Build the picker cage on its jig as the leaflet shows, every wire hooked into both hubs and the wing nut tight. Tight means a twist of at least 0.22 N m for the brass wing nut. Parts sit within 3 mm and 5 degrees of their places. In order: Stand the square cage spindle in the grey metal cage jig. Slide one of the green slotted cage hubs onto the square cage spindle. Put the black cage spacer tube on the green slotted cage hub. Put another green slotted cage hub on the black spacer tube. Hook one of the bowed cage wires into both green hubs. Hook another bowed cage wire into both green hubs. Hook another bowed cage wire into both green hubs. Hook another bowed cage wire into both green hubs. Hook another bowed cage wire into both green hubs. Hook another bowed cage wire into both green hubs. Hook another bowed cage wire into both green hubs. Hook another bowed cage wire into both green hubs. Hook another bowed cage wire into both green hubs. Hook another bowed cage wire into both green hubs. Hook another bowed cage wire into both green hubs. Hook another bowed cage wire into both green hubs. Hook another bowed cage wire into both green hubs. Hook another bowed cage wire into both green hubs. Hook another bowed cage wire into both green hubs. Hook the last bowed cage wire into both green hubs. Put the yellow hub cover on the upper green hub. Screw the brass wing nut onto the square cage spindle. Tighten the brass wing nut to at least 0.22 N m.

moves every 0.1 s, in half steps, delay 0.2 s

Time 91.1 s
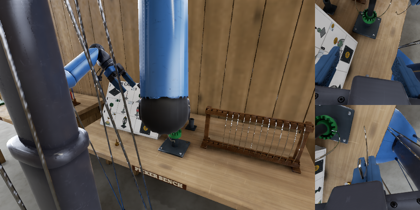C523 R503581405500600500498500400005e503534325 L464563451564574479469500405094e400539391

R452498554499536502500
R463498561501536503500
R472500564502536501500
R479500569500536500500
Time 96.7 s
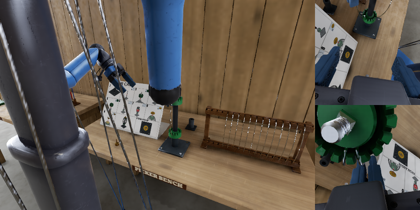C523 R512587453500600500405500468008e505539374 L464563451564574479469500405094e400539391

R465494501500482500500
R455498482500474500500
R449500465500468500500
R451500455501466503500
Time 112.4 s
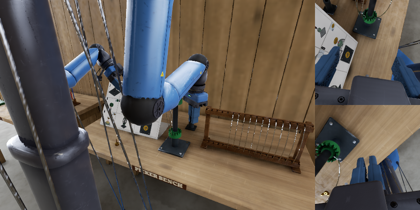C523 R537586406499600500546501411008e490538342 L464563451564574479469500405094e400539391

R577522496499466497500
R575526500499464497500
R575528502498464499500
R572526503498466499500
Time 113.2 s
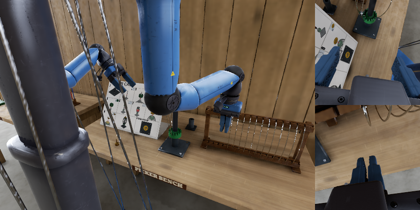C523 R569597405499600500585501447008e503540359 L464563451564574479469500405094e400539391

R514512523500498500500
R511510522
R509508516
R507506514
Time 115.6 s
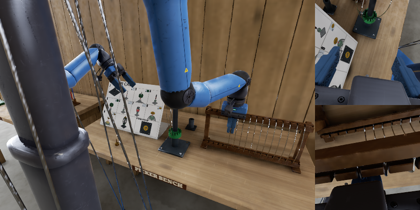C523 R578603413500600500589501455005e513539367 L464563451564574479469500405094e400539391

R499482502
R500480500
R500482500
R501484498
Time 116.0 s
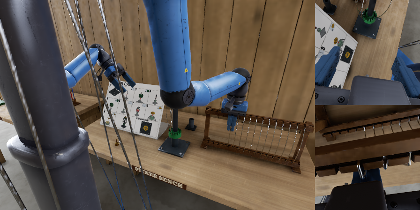C523 R578600413500600500589500455005e513539366 L464563451564574479469500405094e400539391

R496486490
R487488478
R476490469500504500500
R462490465498508499500
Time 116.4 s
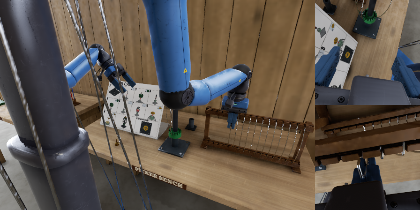C523 R577597412500600500589501455005e512540366 L464563451564574479469500405094e400539391

R439484474498518499500
R421478483500530500500
R409476490500534500500
R404474492500536500500
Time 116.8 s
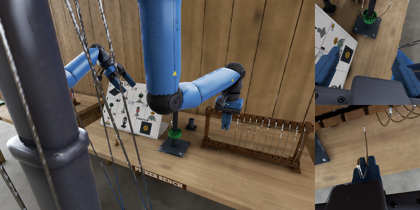C523 R566594405500600500584500445005e504540360 L464563451564574479469500405094e400539391

R406472493501536503500
R407472491501536503500
R409474491501536503500
R410474494501536503500
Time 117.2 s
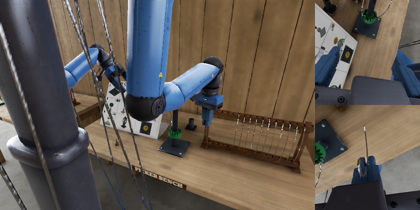C523 R545588403501600500566500424005e491539348 L464563451564574479469500405094e400539391

R408476493499536502500
R405482494499536502500
R403490504502536501500
R403498515502536501500
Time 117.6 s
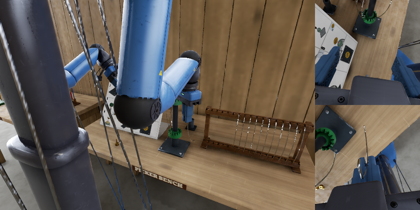C523 R525582401501600500542499409005e489535333 L464563451564574479469500405094e400539391

R409502528501536503500
R416504542501538503500
R425504558499538502500
R430502573499536502500
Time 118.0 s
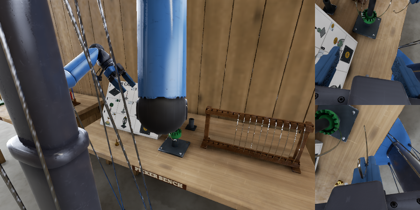C523 R505581405501600500515500401005e502534325 L464563451564574479469500405094e400539391

R443500583501536503500
R458500589501536503500
R477500594499536502500
R494498597500536500500
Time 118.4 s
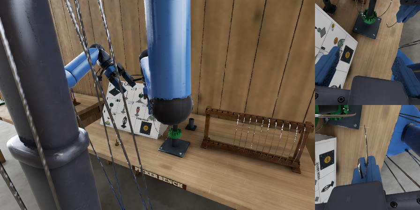C523 R491582421500600500487500401005e507538342 L464563451564574479469500405094e400539391

R514496590502534501500
R529496574502530501500
R540498535500518500500
R545500501501508498500
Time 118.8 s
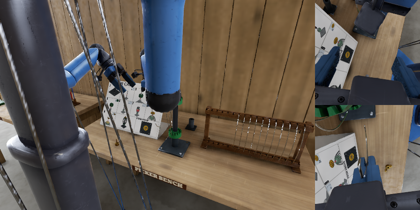C523 R491582442499600500461500408005e503540363 L464563451564574479469500405094e400539391

R543502483
R537502478
R528502483
R519502490
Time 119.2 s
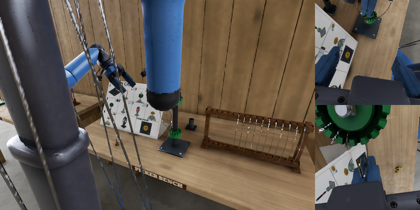C523 R500582442500600500455500411005e503540365 L464563451564574479469500405094e400539391

R510502496
hold
hold
R499500497
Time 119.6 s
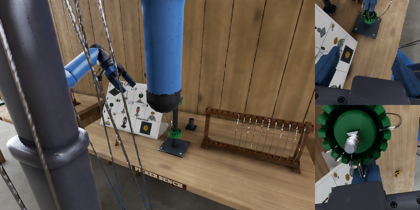C523 R504582440500600500455500411005e504540362 L464563451564574479469500405094e400539391

hold
R500504500
R499508502
R499510502
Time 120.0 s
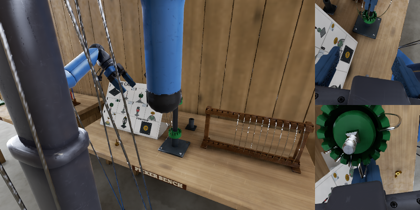C523 R504582440500600500455500411005e504540362 L464563451564574479469500405094e400539391

R500510500
R500510500
R500510500
R500508500
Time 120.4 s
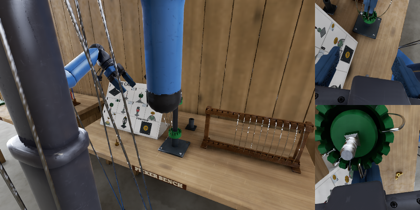C523 R504585440500600500455500411005e504540362 L464563451564574479469500405094e400539391

R500508500
R500508500
R500506500
R500506500
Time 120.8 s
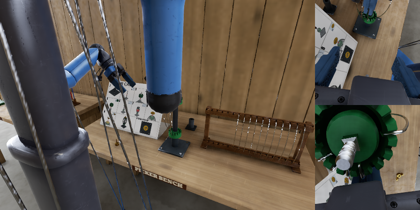C523 R504587440500600500455500411005e504540361 L464563451564574479469500405094e400539391

R500506500
hold
hold
R501504498500500500514
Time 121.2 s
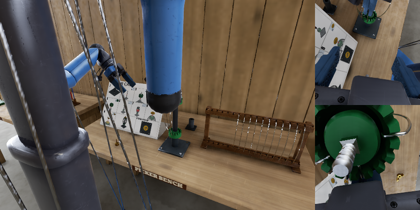C523 R504588441500600500455500411005e504540361 L464563451564574479469500405094e400539391

R501502498500500500505
hold
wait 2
R500502500
hold
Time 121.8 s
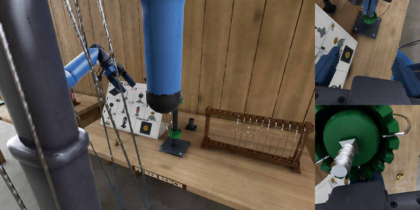C523 R504588440501600500455500411010e504540361 L464563451564574479469500405094e400539391

hold
hold
hold
R495496502
R486494507
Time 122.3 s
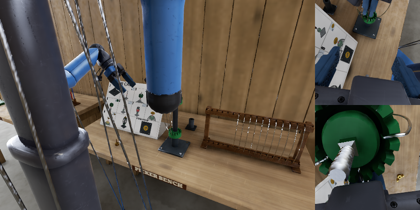C523 R504588440500600500455500411010e504540361 L464563451564574479469500405094e400539391

R480492512
R477490510
R474488511
R472488510
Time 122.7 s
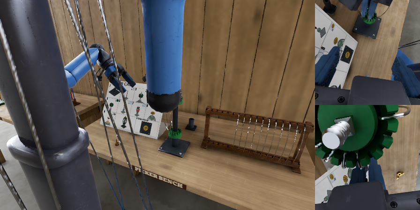C523 R501587442501600500455500411010e503540363 L464563451564574479469500405094e400539391

R470488494499494502500
R471490469499484502500
R480494442500474500500
R493498422502468501500
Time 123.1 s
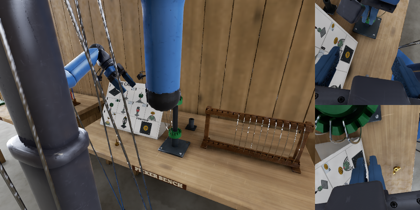C523 R494585442500600500458500409010e503540365 L464563452564574479469500405094e400539391

R506500414500466500500
R520500411500466500500
R537502418500466500500
R552504428500464500500
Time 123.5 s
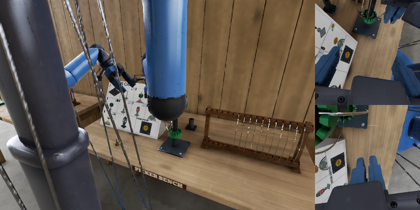C523 R494584425500600500482500402010e505540349 L464563451564574479469500405094e400539391

R565504440498464499500
R573502452498466499500
R582502466498466499500
R590500484500464500500
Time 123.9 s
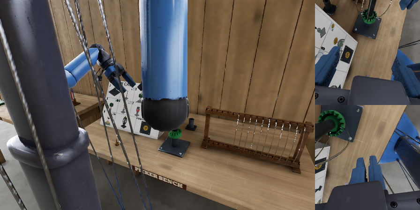C523 R506585409500600500509500400010e503536331 L464563451564574479469500405094e400539391

R594502497501464498500
R594504503499464497500
R592506500499464497500
R594508492499466497500
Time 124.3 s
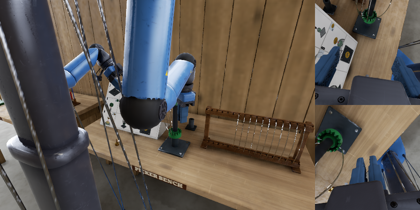C523 R526585406499600501536501407010e492535333 L464563451564574479469500405094e400539391

R594510486499466497500
R597512483499464497500
R596516487499464497500
R592522491498466499500
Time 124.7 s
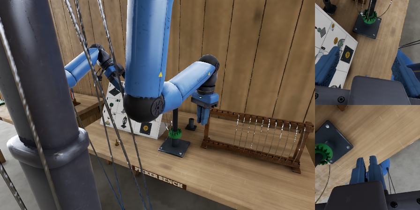C523 R546587404499600501560501420010e491538345 L464563451564574479469500405094e400539391

R588528496498466499500
R586534500501466498500
R578536503501468498500
R566534507499472497500
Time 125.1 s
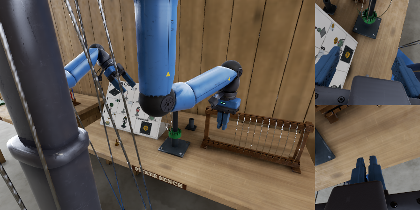C523 R566593402499600500579501439010e499540356 L464563451564574479469500405094e400539391

R549528511499482497500
R533520520501492498500
R521516523500496500500
R514512523
